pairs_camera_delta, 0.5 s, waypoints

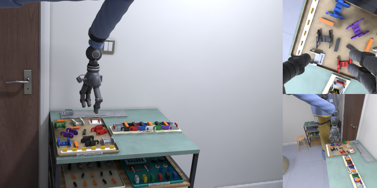R -248 60 1533, -10 96 28, -60 -28 75, 73, tips 0 -49 177, 15 47 178, -15 47 178. Base. Camera 717, 10 -95 -29

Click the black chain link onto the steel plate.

position x=-3 y=+25 z=+9 rotation rx=+0.7 ry=+0.0 rz=-0.1 grip=+1 thumb thumb_x=+0 thumb_y=+0 thumb_z=+0 index index_x=+0 index_y=+0 index_z=+0 middle middle_x=+0 middle_y=+0 middle_z=+0 | base forward=+0 left=+0 turn_left=+0.0
